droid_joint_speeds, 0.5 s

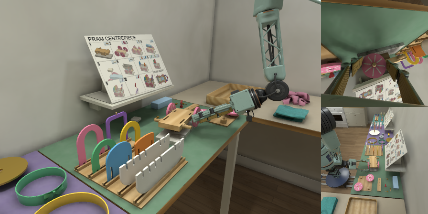R joints 31 62 138 133 75 11, 718 -127 69, 82 34 -46, -15 90 41, 94. Torso joints 192. Base. Camera 302 731 462, 57 -75 -34, -80 -61 0

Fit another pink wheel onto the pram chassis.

[-0.01, 0.00, -0.02, 0.01, -0.01, 0.02, 0.51, 0.000, 0.000, 0.000, 0.000]
